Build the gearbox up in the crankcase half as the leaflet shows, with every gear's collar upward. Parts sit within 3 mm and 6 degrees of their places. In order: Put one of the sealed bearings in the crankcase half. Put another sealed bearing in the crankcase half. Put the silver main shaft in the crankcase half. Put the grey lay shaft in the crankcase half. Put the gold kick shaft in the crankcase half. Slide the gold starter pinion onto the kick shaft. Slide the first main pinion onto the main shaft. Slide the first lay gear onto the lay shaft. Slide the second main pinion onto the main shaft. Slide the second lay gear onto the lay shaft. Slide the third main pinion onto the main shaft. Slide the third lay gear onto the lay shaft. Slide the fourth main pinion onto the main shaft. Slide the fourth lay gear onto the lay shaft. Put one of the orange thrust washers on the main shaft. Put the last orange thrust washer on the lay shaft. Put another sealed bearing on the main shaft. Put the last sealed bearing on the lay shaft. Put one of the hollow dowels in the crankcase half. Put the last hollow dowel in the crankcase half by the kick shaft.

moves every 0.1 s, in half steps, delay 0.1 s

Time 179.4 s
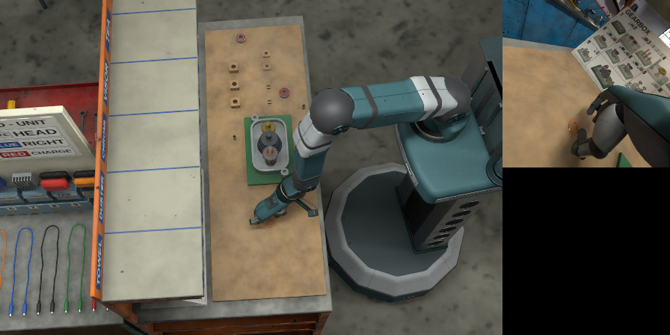C568 R496948388500600500406500467020t517523607i517571608m507543574e533808405

hold
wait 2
R502516498
R504532498
R504538498
R502532498
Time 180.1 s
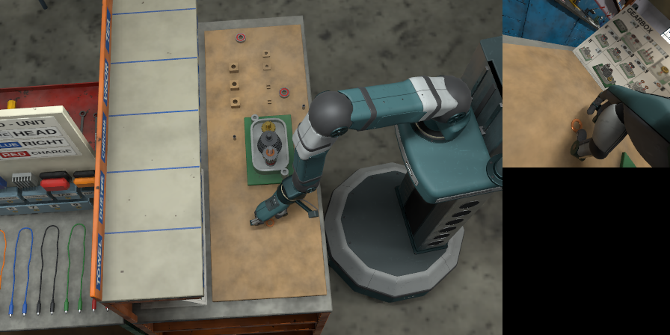C568 R497951388500600500406500466021t517522607i517572608m507543574e532811405

R500522500
R500514500
hold
hold
Rt501505500i501496501
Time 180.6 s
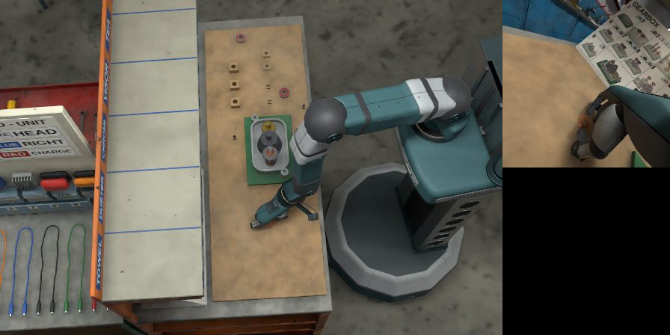C568 R497956388500600500406500466021t517522607i517571607m507543574e530815404

hold
Ri501495501
Ri500495500
Rt500502500i500495500
Ri500495500
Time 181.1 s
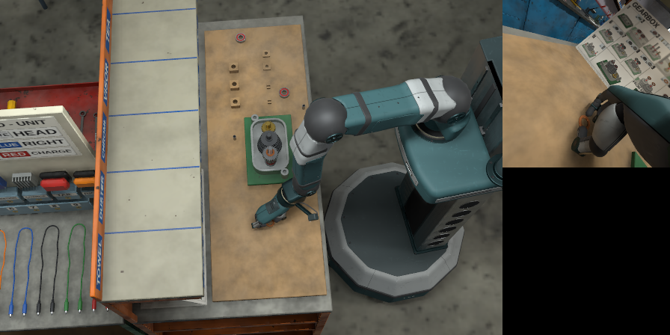C568 R497956388500600500406500466013t517527607i518565607m507543574e530815404

R500500500t500503500i500495500
R500498500t500499500i500499500
R502494502t500502499i500498499m500500499
R502488502t500503498m500500497
R500482500t501505498i501496498
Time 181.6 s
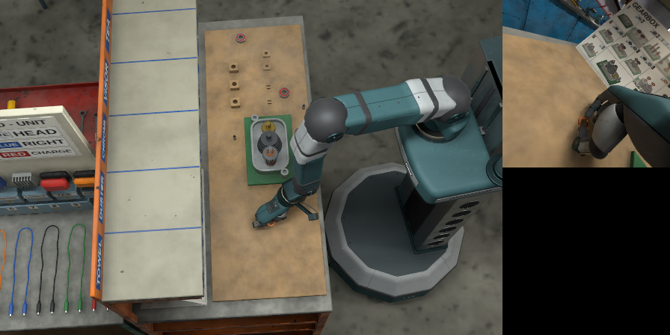C568 R497955388500600500406500466011t517527607i518563608m507543573e531815404

R498480500t500504498m500500497
R500478500m500500497
R500474500m500500497
R500470500m500500497
R500470500
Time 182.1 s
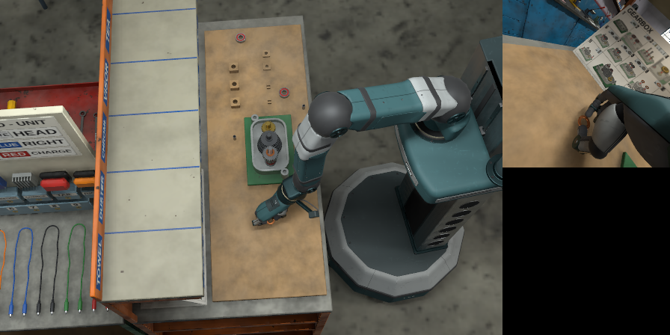C568 R497949388500600500406500466010t518528607i518564608m507543568e533810405

R500474500m500500497
R500484500
hold
Rm500501499
hold
R500498502
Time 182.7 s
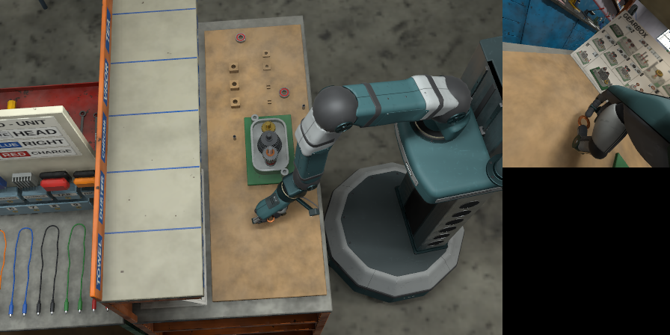C568 R497945388500600500406500466011t518528607i518564608m507544565e535805406

R500488514500502500500
R499476530500506500500
R499458554500512500500
R500446574500518500500
R500436586500522500500
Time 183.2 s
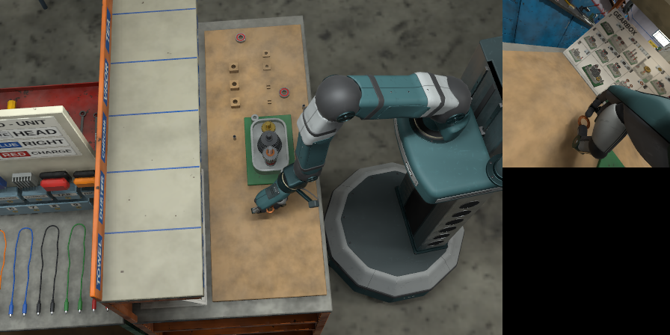C568 R497939396500600500404500472011t518528607i518564608m507544565e536800410

R498434590500522498500
R498432594502522498500
R498434596502524500500
R499438598500524500500
R499448602500526500500
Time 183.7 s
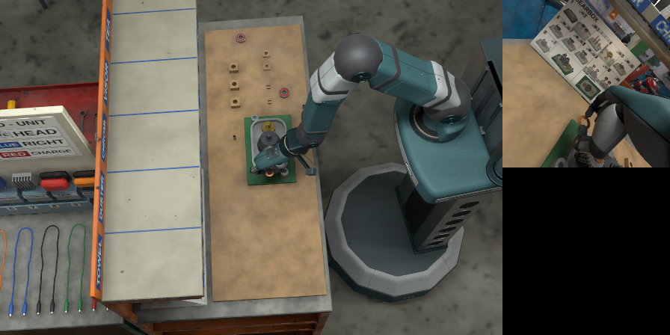C568 R497922418500600500400500492011t518528607i518564608m507544565e545785425

R499466608502528500500
R499488610502528498500
R499514600502524498500
R498536580502520500500
R499546550
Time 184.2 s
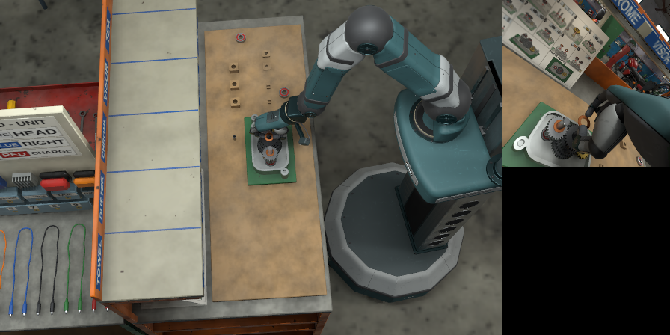C568 R497918443501600500401501515011t518528607i518564608m507544564e551780438

R501542524
R500526510
R502510504500502500500
hold
R500500500500500500500
